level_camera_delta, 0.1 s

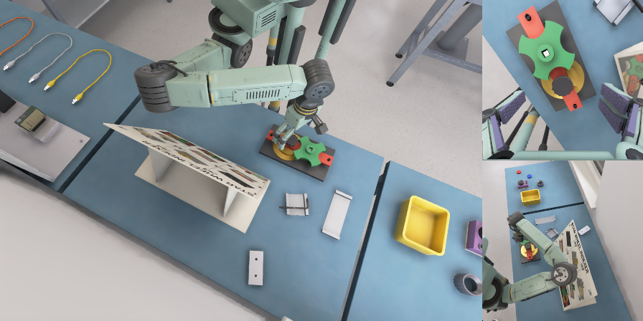R 180 674 391, 0 100 0, -80 0 -60, 118. Base. Camera 776, 2 92 40, 100 -2 0

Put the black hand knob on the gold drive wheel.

R497469501500493500502
